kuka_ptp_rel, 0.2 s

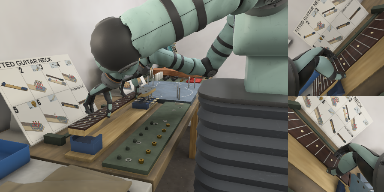R joints 24 26 -34 108 40 -99 76, 465 -143 88, 1 -1 -100, 100 -1 1, 39, tips 12 13 104, 18 65 105, 3 65 105. L joints 53 42 -73 105 50 -86 107, 467 104 84, 0 -1 -100, -100 1 0, 47, tips 13 -10 105, 17 -69 105, 4 -70 105. Torso joints 384. Base. Camera 77 774 329, 32 -92 -24, -94 -33 0

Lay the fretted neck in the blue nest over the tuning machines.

R: PTP_REL {A1 -0.13, A2 0.04, A3 -0.31, A4 -0.60, A5 -0.62, A6 1.03, A7 -0.27}
R: GRIP(24.7)
L: PTP_REL {A1 -0.28, A2 -0.32, A3 -0.18, A4 -0.57, A5 -0.61, A6 0.50, A7 -0.16}
L: GRIP(31.9)
